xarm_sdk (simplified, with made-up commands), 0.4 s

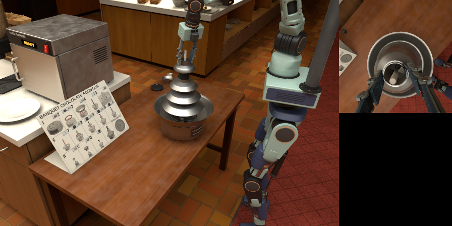R 481 107 420, 17 -18 -97, -73 -68 0, 50. Base. Camera 151 1313 923, 27 -80 -54, -95 -33 1
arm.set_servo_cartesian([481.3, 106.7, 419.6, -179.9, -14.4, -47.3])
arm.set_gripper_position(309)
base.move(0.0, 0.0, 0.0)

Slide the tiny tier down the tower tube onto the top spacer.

arm.set_servo_cartesian([481.1, 106.8, 409.9, -179.9, -14.4, -47.3])
arm.set_gripper_position(233)
